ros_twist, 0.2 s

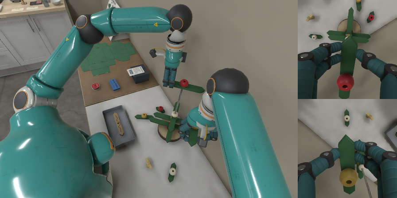R 419 -161 1202, -2 2 -100, -64 76 3, 20, tips 0 -20 145, 12 18 146, -12 17 146. L 489 61 1228, -1 -4 -100, 74 67 -4, 20, tips 0 21 144, 12 -16 146, -12 -17 146. Base. Camera 181 -255 1646, 35 52 -78, 85 -53 2

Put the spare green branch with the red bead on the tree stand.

right_twist: {linear: {x: 0.000, y: 0.000, z: 0.000}, angular: {x: 0.00, y: 0.00, z: 0.00}}
right_gripper: {position: 0.005}
right_thumb: {thumb_x: 0.000, thumb_y: 0.000, thumb_z: 0.000}
right_index: {index_x: 0.000, index_y: 0.000, index_z: 0.000}
right_middle: {middle_x: 0.000, middle_y: 0.000, middle_z: 0.000}
left_twist: {linear: {x: -0.007, y: 0.000, z: -0.034}, angular: {x: 0.00, y: 0.00, z: 0.00}}
left_gripper: {position: 0.005}
left_thumb: {thumb_x: 0.000, thumb_y: 0.000, thumb_z: 0.000}
left_index: {index_x: 0.000, index_y: 0.000, index_z: 0.000}
left_middle: {middle_x: 0.000, middle_y: 0.000, middle_z: 0.000}
cmd_vel: {linear: {x: 0.000, y: 0.000}, angular: {z: 0.00}}
